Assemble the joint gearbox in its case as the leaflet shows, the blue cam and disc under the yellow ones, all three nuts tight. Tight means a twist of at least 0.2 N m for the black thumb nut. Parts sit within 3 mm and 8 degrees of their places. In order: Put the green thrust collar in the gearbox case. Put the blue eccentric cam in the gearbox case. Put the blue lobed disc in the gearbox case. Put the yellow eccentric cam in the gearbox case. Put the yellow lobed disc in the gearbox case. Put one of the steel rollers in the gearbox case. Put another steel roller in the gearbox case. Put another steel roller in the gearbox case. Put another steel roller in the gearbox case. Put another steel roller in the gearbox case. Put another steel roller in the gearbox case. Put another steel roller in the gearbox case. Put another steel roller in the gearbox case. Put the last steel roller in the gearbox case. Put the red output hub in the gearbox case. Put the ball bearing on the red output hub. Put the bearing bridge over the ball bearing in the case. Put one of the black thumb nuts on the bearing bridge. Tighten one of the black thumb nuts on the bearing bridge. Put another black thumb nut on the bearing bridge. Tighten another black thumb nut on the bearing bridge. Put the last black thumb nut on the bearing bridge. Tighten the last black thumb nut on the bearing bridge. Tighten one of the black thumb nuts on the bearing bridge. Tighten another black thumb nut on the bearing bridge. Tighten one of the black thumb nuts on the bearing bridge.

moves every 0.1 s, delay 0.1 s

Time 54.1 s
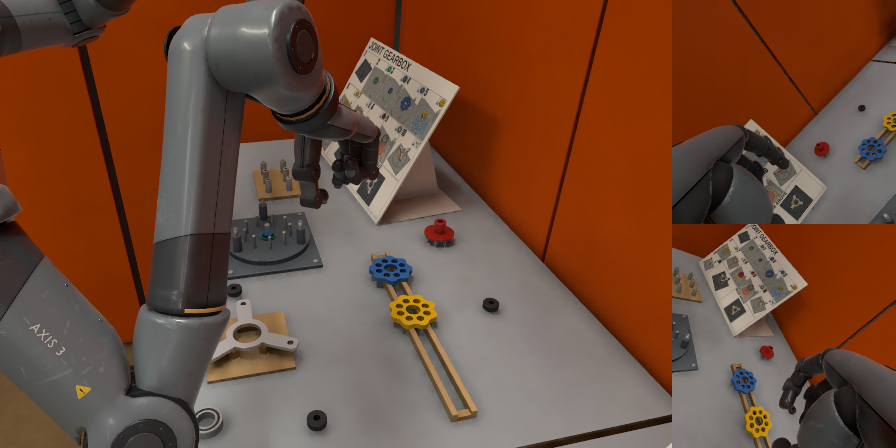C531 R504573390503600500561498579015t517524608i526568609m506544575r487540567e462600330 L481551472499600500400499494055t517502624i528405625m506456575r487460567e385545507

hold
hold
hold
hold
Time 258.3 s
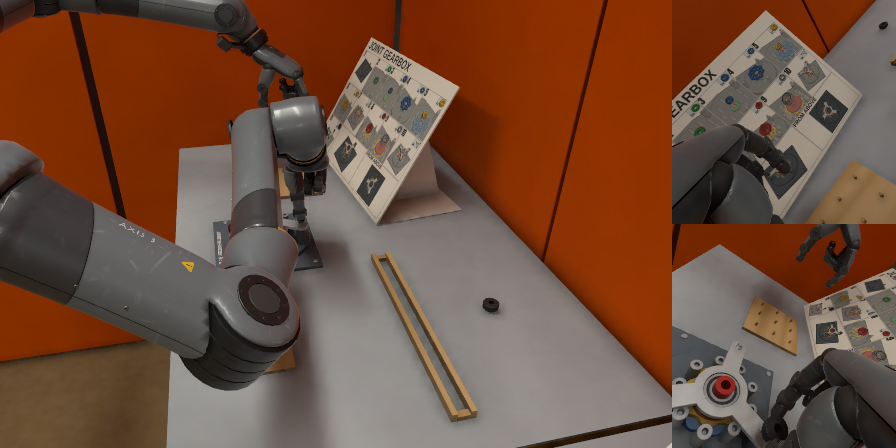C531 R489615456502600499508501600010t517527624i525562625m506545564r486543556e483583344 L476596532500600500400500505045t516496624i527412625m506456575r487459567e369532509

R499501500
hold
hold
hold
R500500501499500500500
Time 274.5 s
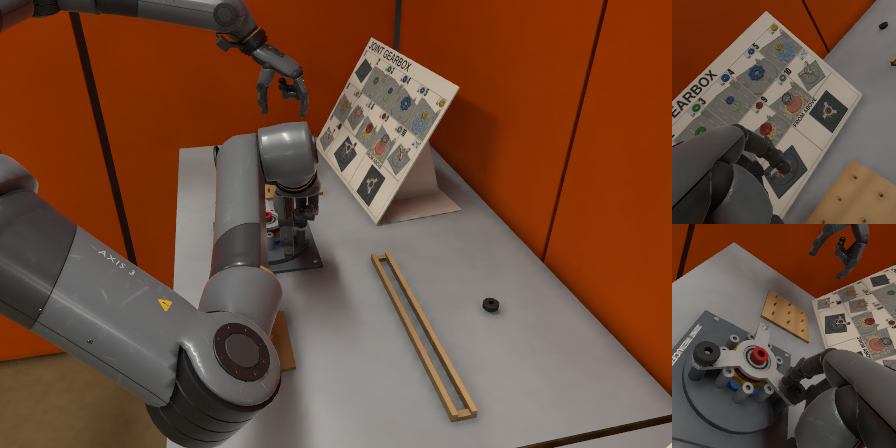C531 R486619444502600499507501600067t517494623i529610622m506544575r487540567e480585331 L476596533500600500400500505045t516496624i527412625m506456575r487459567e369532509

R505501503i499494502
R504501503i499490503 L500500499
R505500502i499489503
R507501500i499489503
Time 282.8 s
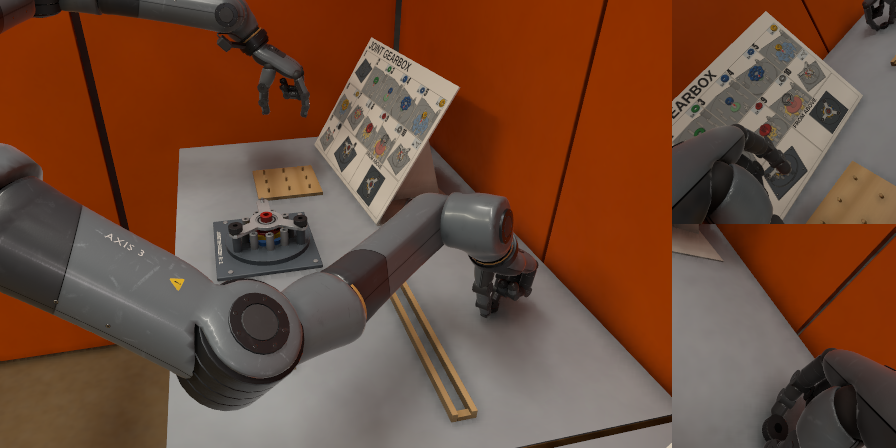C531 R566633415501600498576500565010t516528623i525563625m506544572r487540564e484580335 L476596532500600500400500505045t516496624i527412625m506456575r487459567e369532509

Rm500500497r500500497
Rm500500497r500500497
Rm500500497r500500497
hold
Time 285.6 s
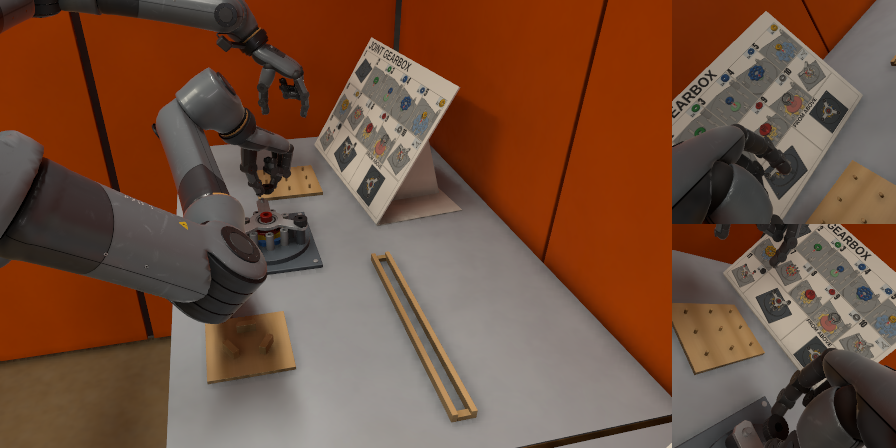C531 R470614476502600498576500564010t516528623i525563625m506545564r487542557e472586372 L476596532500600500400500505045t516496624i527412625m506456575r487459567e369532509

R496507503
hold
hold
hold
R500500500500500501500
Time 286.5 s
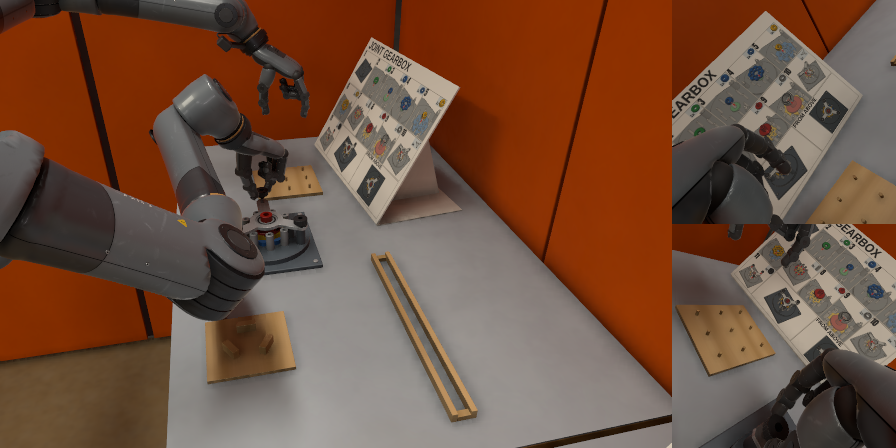C531 R469616477500600499576501565010t516528623i525563625m506545564r487542557e471587372 L476596532500600500400500505045t516496624i527412625m506456575r487459567e369532509

R500505500
R500503500
hold
hold
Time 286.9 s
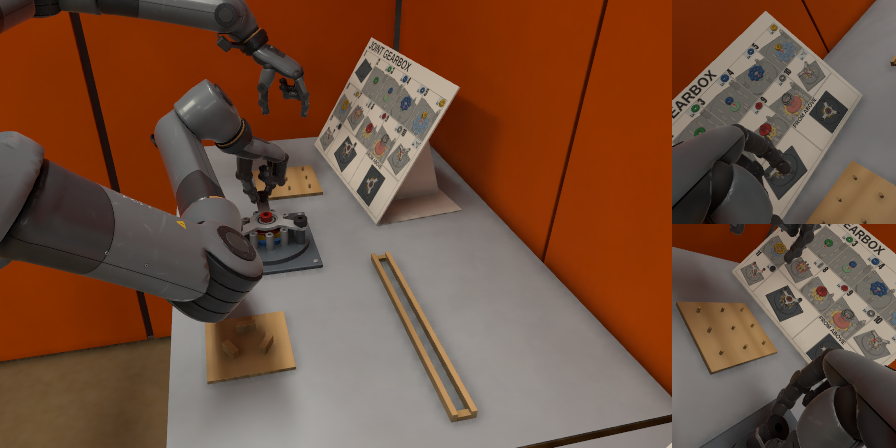C531 R469618477500600499576500565010t516528623i525563625m506545564r487542557e470587372 L476596532500600500400500505045t516496624i527412625m506456575r487459567e369532509

R500501499t501505499i499495499
R498501497t500499500i500499500
R497501495i500501500
R496501494t500498500i500501499
R496502494t500497500i500500499
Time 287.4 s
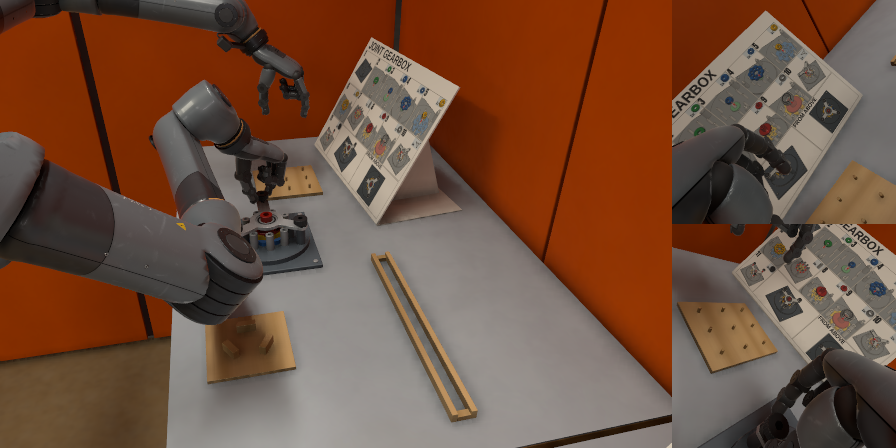C531 R469618477500600500576500565012t516528623i525567626m506545564r487542557e470588371 L476596532500600500400500505045t516496624i527412625m506456575r487459567e369532509

R496502493499500500500t500496500i500499499
R496502493t500492500i500503499m500499504r500499504
R496502493t501487500i501507499m500500506r500498506
R496502492t500483500i501512499m500500506r500498506
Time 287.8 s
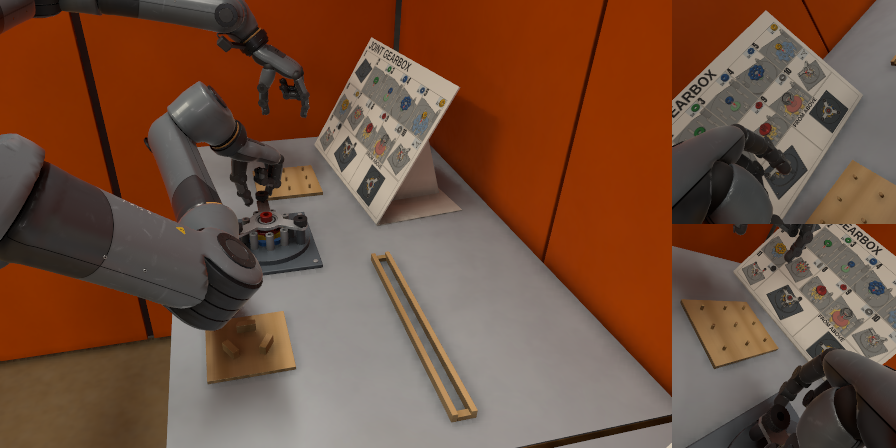C531 R467618475500600499576500565023t516521623i526577625m506544566r487541559e470589370 L476596532500600500400500505045t516496624i527412625m506456575r487459567e369532509

R497502493t500482500i501517499m500500506r500499505
R497501494t500482500i502520498m500499505r500500504
R497500495499500499500t500486500i501515499m500499504
R497500496i500505501m500500502
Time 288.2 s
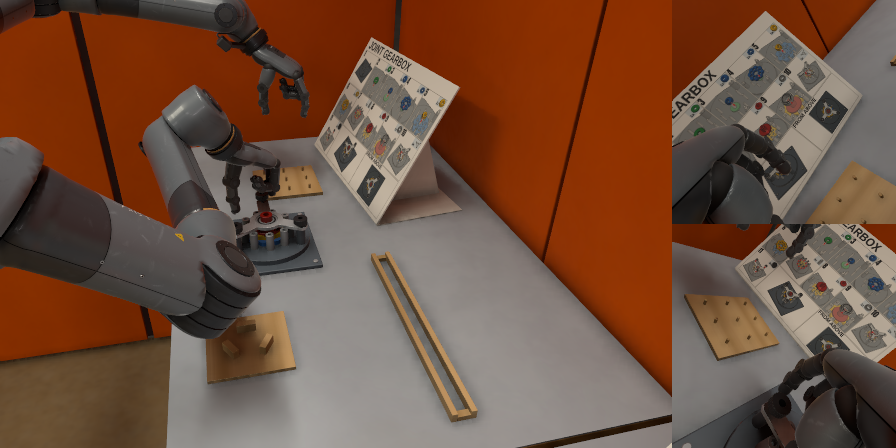C531 R466619472500600499576500565056t517499624i528599624m506544573r487540566e470590368 L476596532500600500400500505045t516496624i527412625m506456575r487459567e369532509

R497500496i500498502
R497501495
R498501494i500497500
R498500494
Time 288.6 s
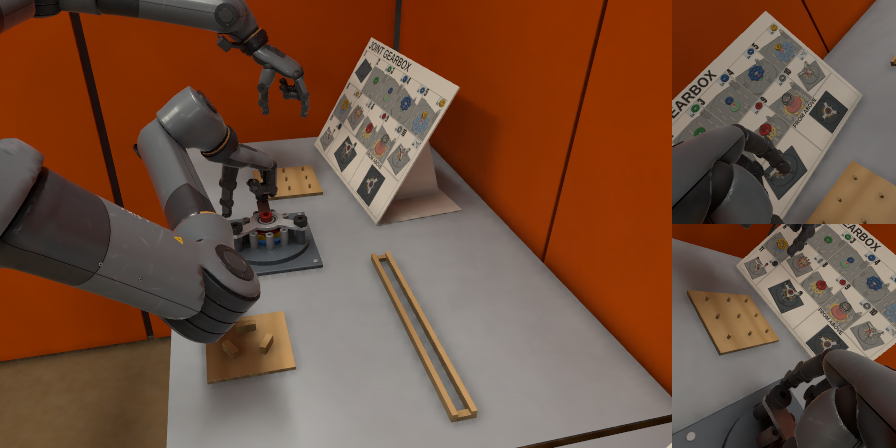C531 R465619470501600498576500565062t516494623i528600625m506544575r487540566e470591366 L476596532500600500400500505045t516496624i527412625m506456575r487459567e369532509

R498500494
R498501494
R497501494i499495501
R497500493i499493502
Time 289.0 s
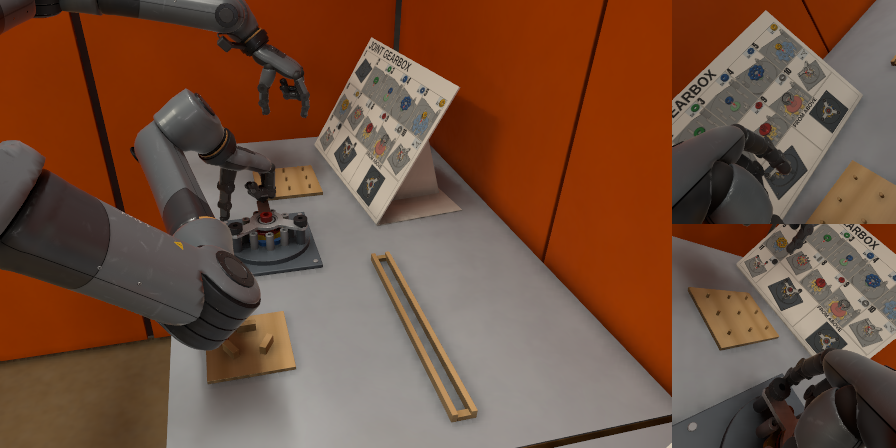C531 R464619468501600498576500565064t516494623i529604623m506544575r487540566e470591365 L476596532500600500400500505045t516496624i527412625m506456575r487459567e369532509

R497500493i499491503
R497500493i499490503
R496499493i499489503
R494499495i499489503
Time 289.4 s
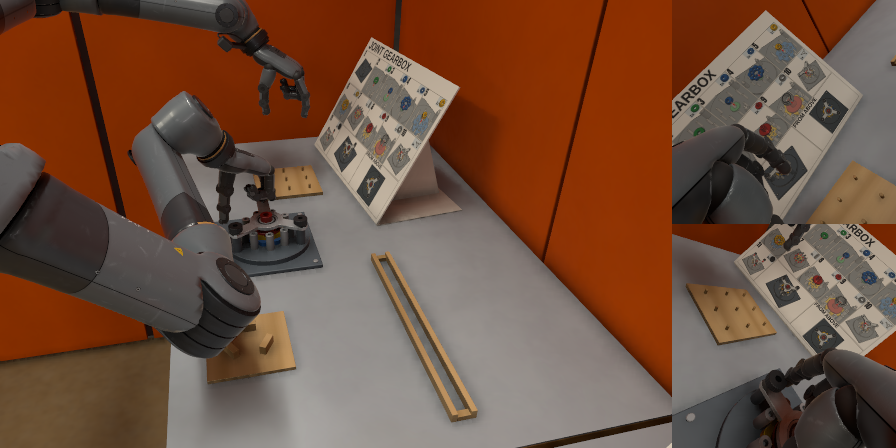C531 R464619465501600498577500564063t516494624i529602624m506544575r487540566e470592362 L476596532500600500400500505045t516496624i527412625m506456575r487459567e369532509

R493500497i499491502
R492500498i499493501
R492499500i500496500
R493499502i500501500e501498503
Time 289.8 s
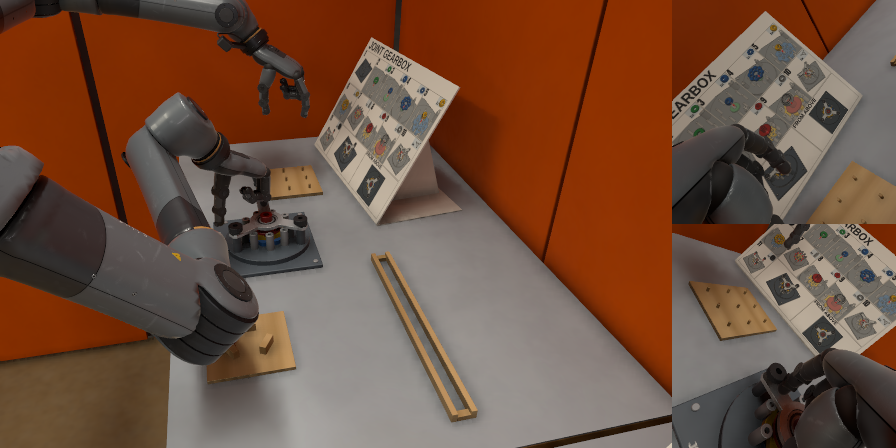C531 R462619463501600498577500564058t516494623i528592626m506544575r487540566e470593362 L476596532500600500400500505045t516496624i527412625m506456575r487459567e369532509

R495499503i500504499
R495499503i501506499
R495500504i501508498
R496500504i501509498
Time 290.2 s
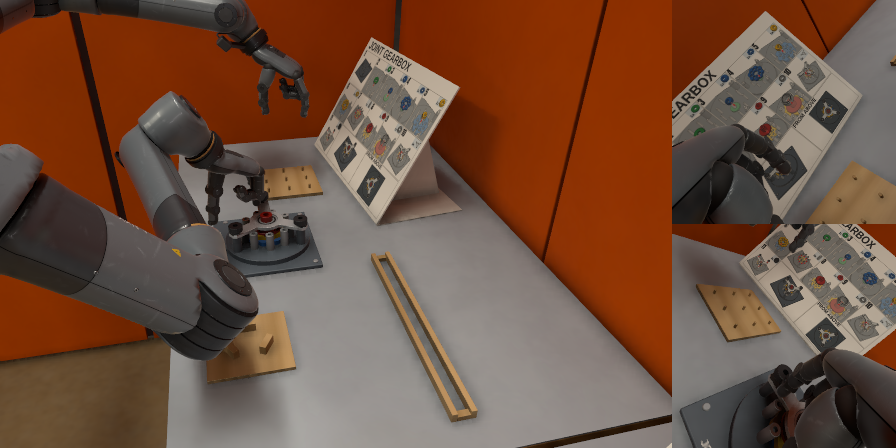C531 R459619464501600498577500564058t516494623i528591626m506544575r487540566e469592364 L476596532500600501400500505045t516496624i527412625m506456575r487459567e369532509

R496500505i501510498
R497500506i501511498
R498500507i501511498
R499500507i501512497
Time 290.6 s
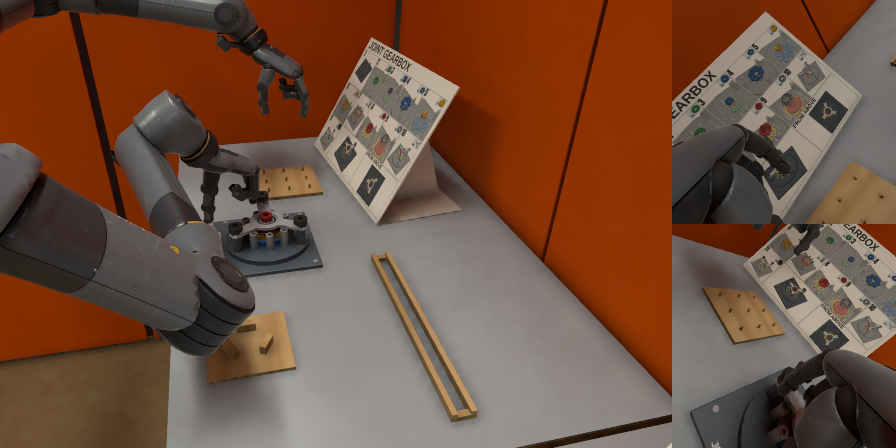C531 R457619465501600498576500565059t516494623i528593626m506544575r487540566e469592365 L476596532500600501400500505045t516496624i527412625m506456575r487459567e369532509

R500500508i501513497
R502500508i501513496
R504500506i501513496
R505500505
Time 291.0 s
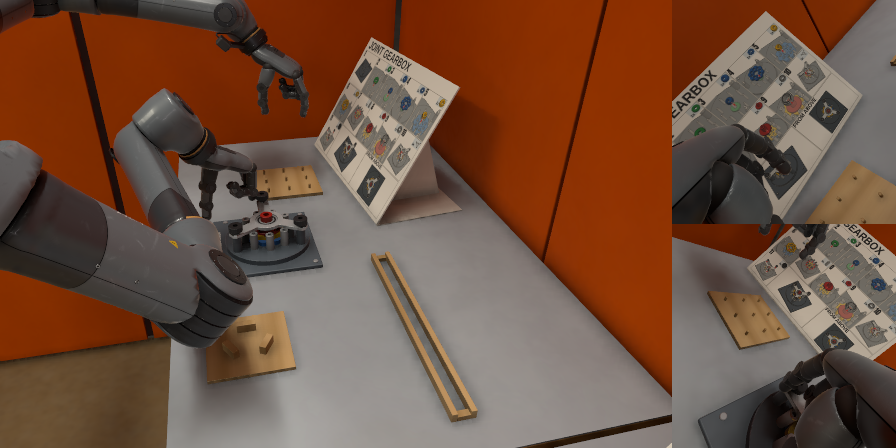C531 R456619469501600498576501565062t516494623i528600625m506544575r487540566e468592368 L476596532500600500400500505045t516496624i527412625m506456575r487459567e369532509

R506500504i501507498 L501500499
R507500502i500503499
R506501501i500499501
R506501500i500496502
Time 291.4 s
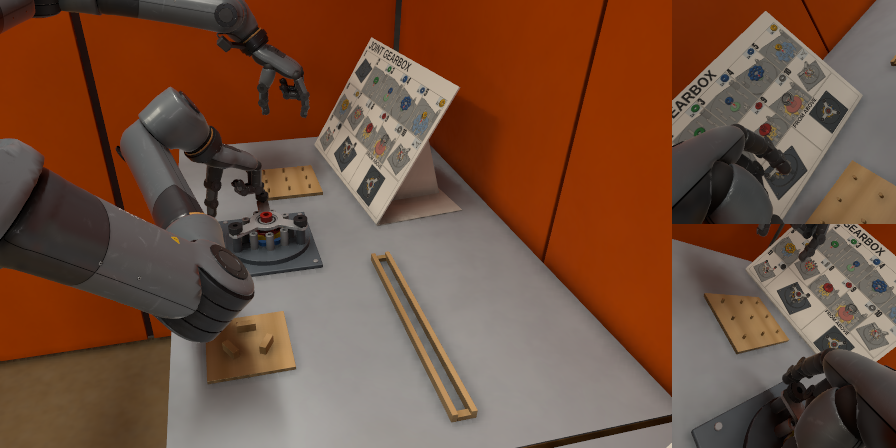C531 R459619470501600498576500565066t516494624i529608622m506544575r487540566e468591368 L476596532500600500400500505045t516496624i527412625m506456575r487459567e369532509

R506501499i499495502
R505501497i499493502
R506501495i499493502
R507501494i499492502
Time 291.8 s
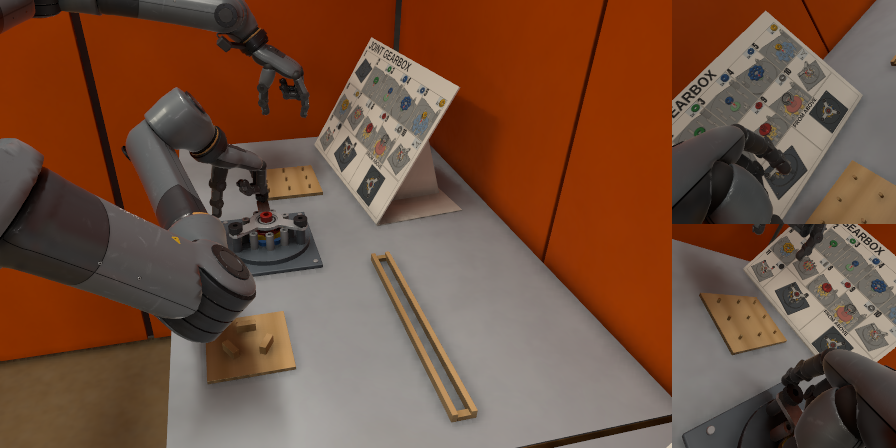C531 R460619471501600498576500565065t516494624i529606623m506544575r487540566e469591368 L476596532500600500400500505045t516496624i527412625m506456575r487459567e369532509

R506501493i499491502
R504501492i499489502
R503500491i499488503
R502500491i499486503
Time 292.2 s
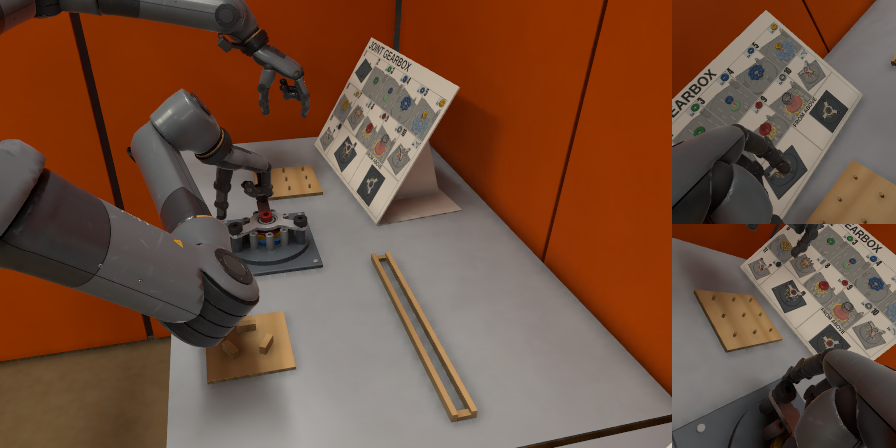C531 R463619469501600498576500565065t516494624i529606623m506544575r487540566e470591365 L476596532500600500400500505045t516496624i527412625m506456575r487459567e369532509

R500500492i498485504
R497500493i498485503
R495499494 L498499500
R494499494i499488502
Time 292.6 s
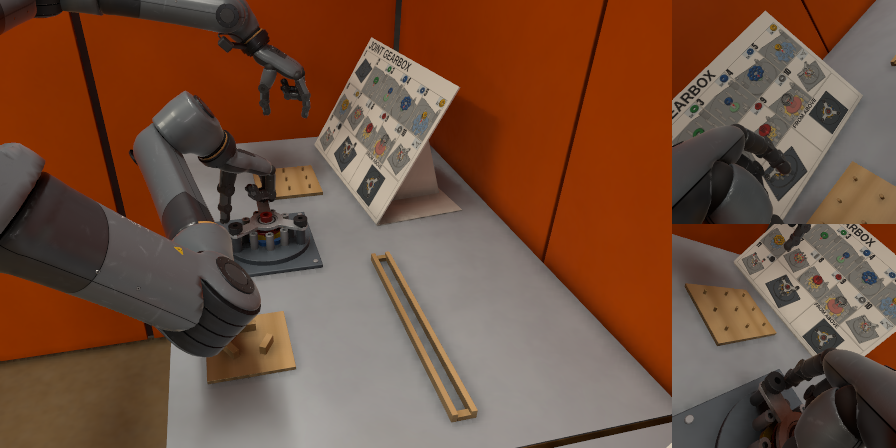C531 R465619465501600498577500564061t516494624i528598625m506544575r487540566e470592363 L477596532500600500400500505045t516496624i527412625m506456575r487459567e369532509

R493499496
R493500497i500496501
R494499498i500501500
R495499499i500505499
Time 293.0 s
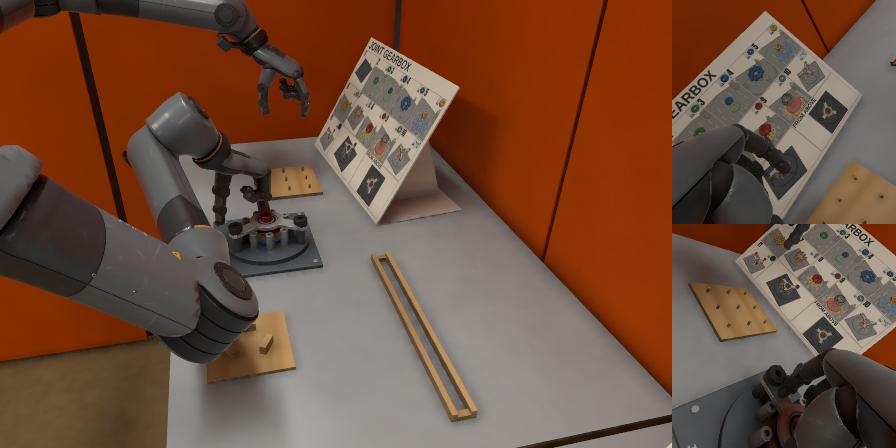C531 R462619464501600498576500564056t516494623i527589627m506544575r487540566e470593362 L476596532500600500400500505045t516496624i527412625m506456575r487459567e369532509

R495500500i501508499
R494500501i501509498e501498503
R494499503i501509498 L501500499
R495499505i501509498 L501500500
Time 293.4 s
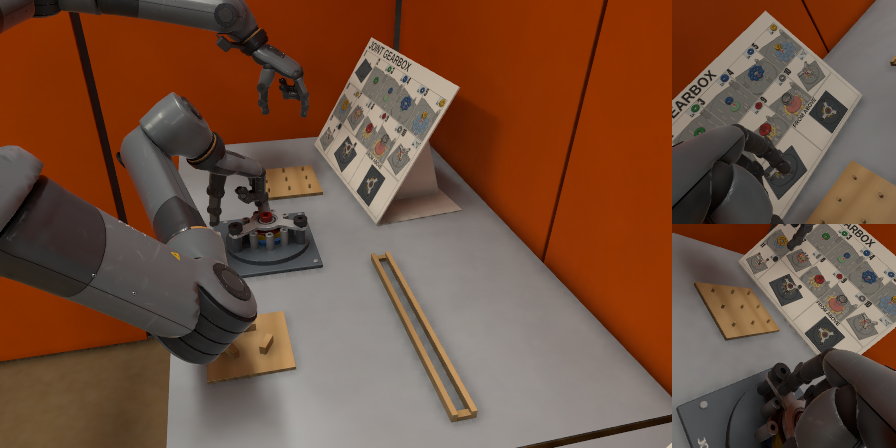C531 R460619463501600498577500564058t516494623i528593626m506544575r487540566e470592363 L476596532500600501400500505045t516496624i527412625m506456575r487459567e369532509

R495499506i501510498 L500500501
R496499507i501512498
R496499507i501512497
R498499508i501513496
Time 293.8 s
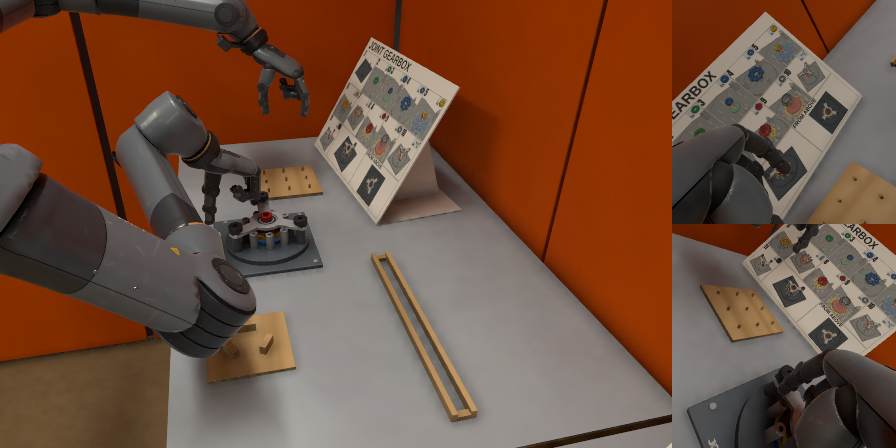C531 R458619465501600498576501564059t516494623i528594627m506544575r487540566e469592365 L476596532500600501400500505045t516496624i527412625m506456575r487459567e369532509

R499499508i501514496
R501499508
R502499508i502516496
R504499507
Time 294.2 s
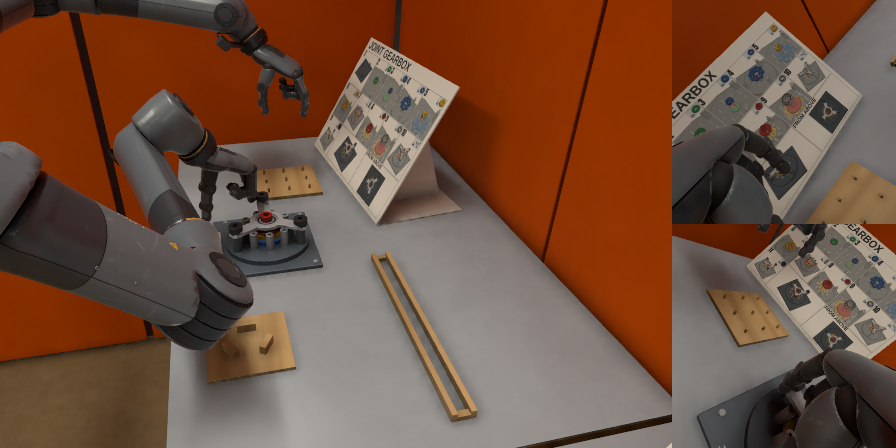C531 R456619468501600498576501565061t516494623i528598626m506544575r487540566e468592368 L476596532500600500400500505045t516496624i527412625m506456575r487459567e369532509

R506500505i501511496
R506500504 L501500499
R506500503i500501499
R505501501i500497500
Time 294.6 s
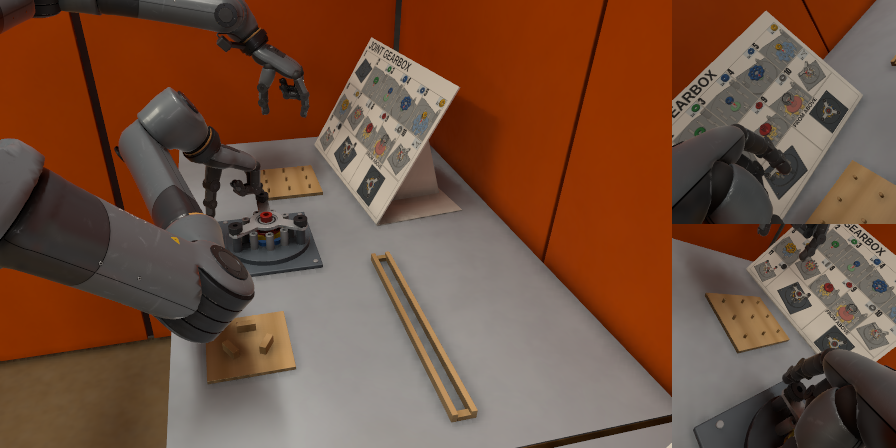C531 R458619470501600498576500565067t516494623i529610622m506544575r487540566e468591369 L476596532500600500400500505045t516496624i527412625m506456575r487459567e369532509

R505501500i499492503
R505501499i499491503
R505500497i499491503
R506501495i499491502
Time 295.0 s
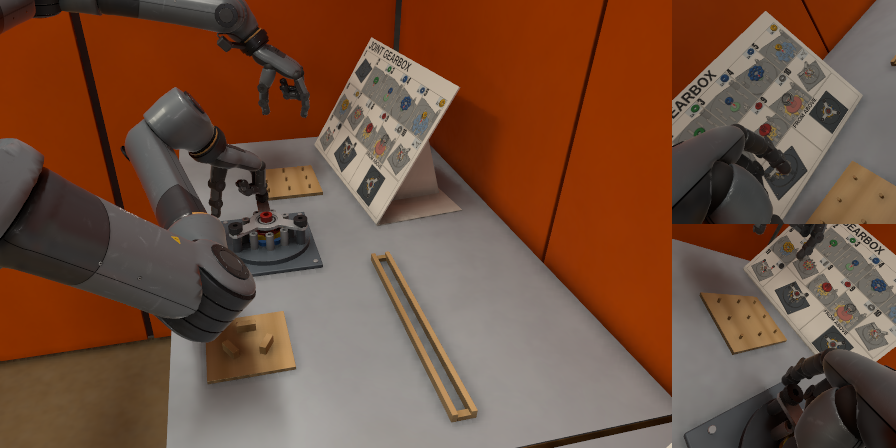C531 R460619471501600498576500565064t516494624i529604623m506544575r487540566e469591368 L476596532500600500400500505045t516496624i527412625m506456575r487459567e369532509

R507501494i499491502
R507501493i499490503
R505501492i499489503
R503501491i499487503
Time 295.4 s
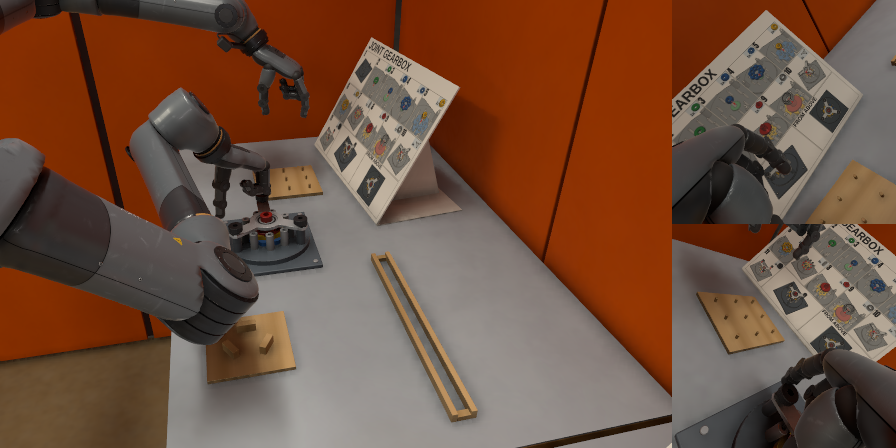C531 R462619470501600499576500565064t516494624i529605623m506544575r487540566e470591366 L476596533500600500400500505045t516496624i527412625m506456575r487459567e369532509

R502501491i498485503
R500501492i498484503
R498500493i498485503
R496500493i498485503 L498499500
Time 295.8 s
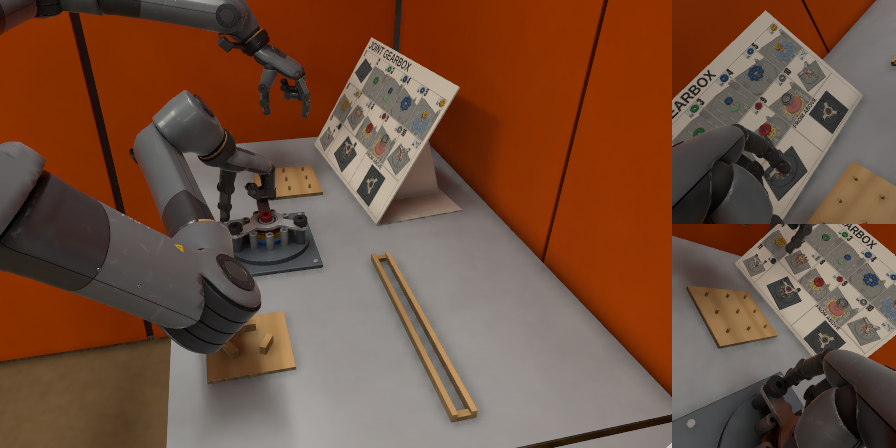C531 R465619467502600498577500564062t516494624i529601624m506544575r487540566e470592363 L477596532500600500400500505045t516496624i527412625m506456575r487459567e369532509

R494499494
R494499496i499491502
Ri500496501
Ri500501500
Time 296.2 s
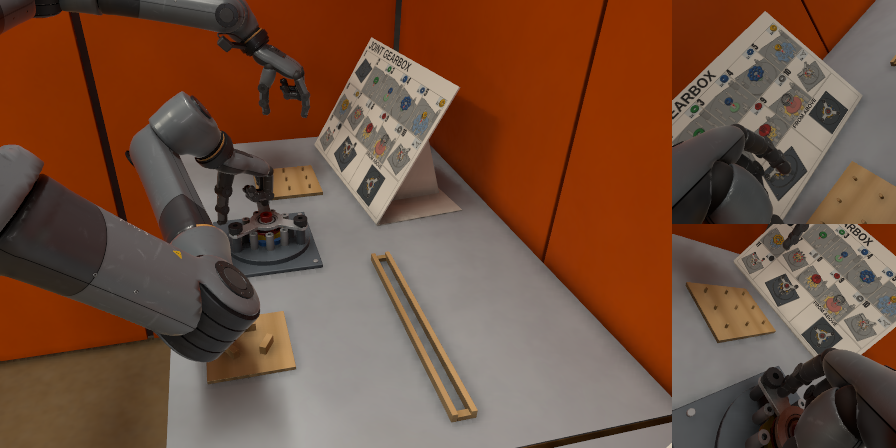C531 R463619464501600498577500564056t516494623i527588627m506544575r487540566e470592362 L476596532500600500400500505045t516496624i527412625m506456575r487459567e369532509

Ri500505499
Ri501507499
R498500500i501509498
R497500499i501511498
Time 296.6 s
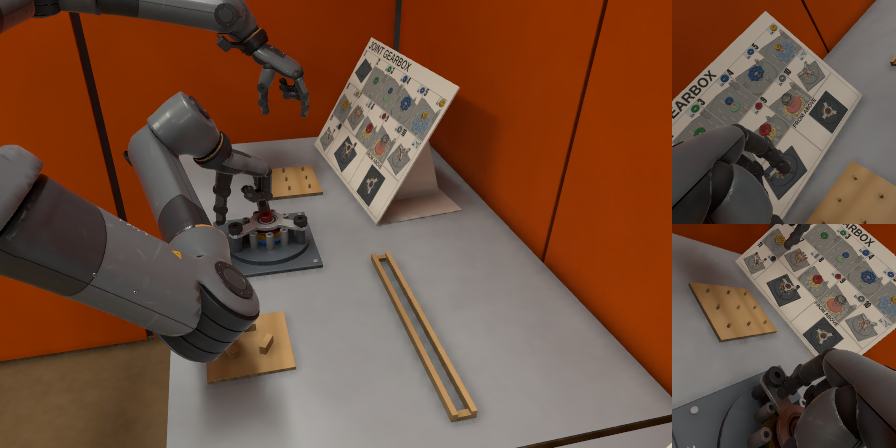C531 R463619464501600498577500564056t516494623i527589627m506544575r487540566e470592362 L476596532500600501400500505045t516496624i527412625m506456575r487459567e369532509

R496499499i501511497
R495499500i501511497
R494498502i501510497 L500500500
R493498504i501510498
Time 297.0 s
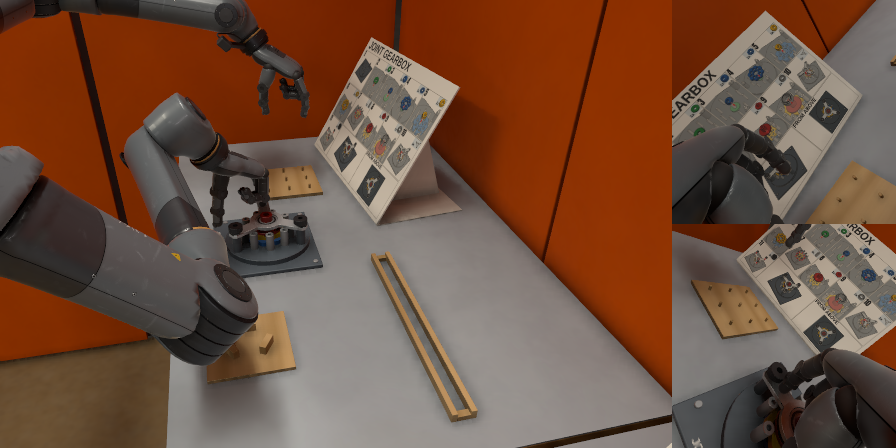C531 R462619463501600497577501564060t516494623i528596625m506544575r487540566e470593362 L476596532500600501400500505045t516496624i527412625m506456575r487459567e369532509

R491497506 L499500501
R491497508i501508498
R490497510
R489497511i501508498e501496506
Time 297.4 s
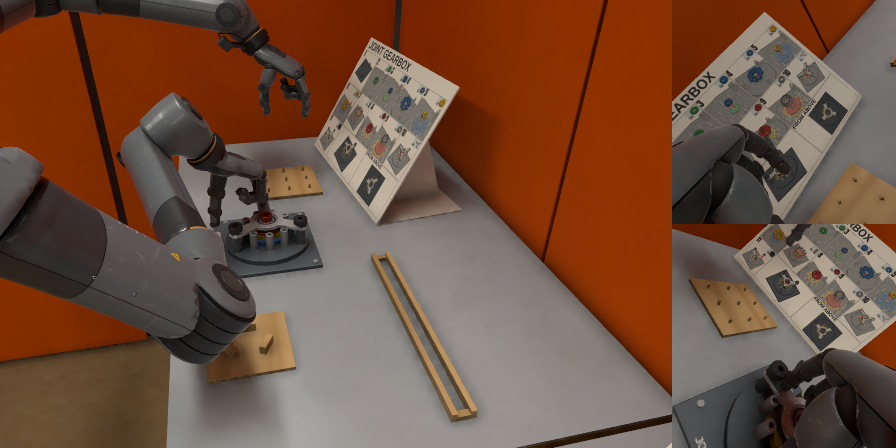C531 R461620463501600497579501562061t516494623i528597625m506544575r487540566e469593363 L477596531500600501400500505045t516496624i527412625m506456575r487459567e369532509

R488498512
R503501500499501499500i501513497 B500500500
R510501495499502499500i501514496
R510501496i501514496 L503500499
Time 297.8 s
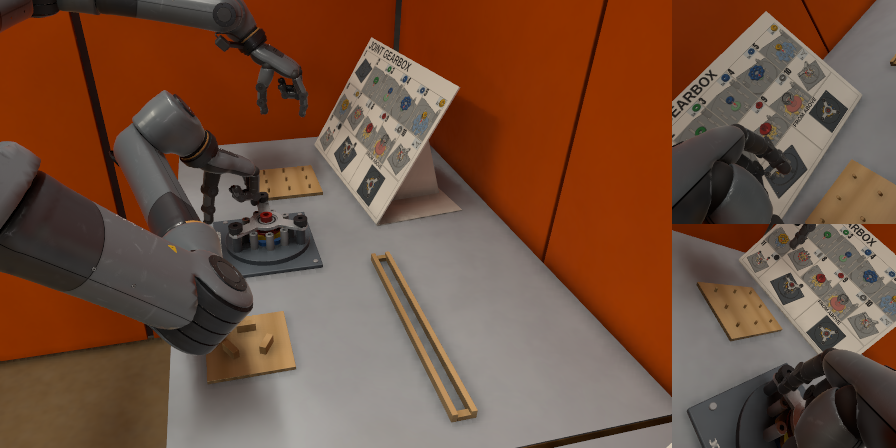C531 R459619464502600496579501562059t516494623i528594626m506544575r487540566e469593364 L475596533500600500400500505045t516496624i527412625m506456575r487459567e369532509

Ri501515496 L505500497
Ri501515495
Ri501512496
L498500503
